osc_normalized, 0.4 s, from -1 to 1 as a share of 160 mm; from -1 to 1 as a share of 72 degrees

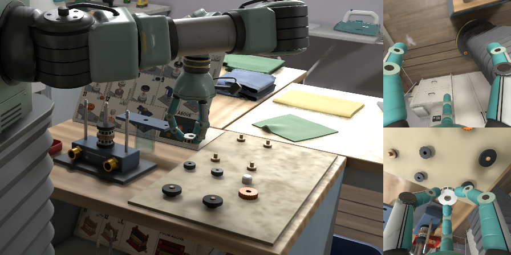R 454 -358 989, 0 0 -100, -92 38 0, 29, tips 0 -21 146, 20 12 146, -20 11 146. L 360 275 1176, 0 0 -100, 0 -100 0, 142, tips 0 82 147, 71 -41 147, -71 -41 147. Base. Camera -762 -519 1429, 94 12 -33, 15 -99 7

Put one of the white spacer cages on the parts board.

[-0.057, -0.215, -0.315, 0.000, 0.000, 0.000, 0.80, 0.000, 0.000, 0.000, 0.000, 0.000, 0.000, 0.000, 0.000, 0.000, -0.001, -0.002, 0.001, 0.000, 0.000, 0.000, -1.00, 0.000, 0.000, 0.000, 0.000, 0.000, 0.000, 0.000, 0.000, 0.000, 0.000, 0.000, 0.000]
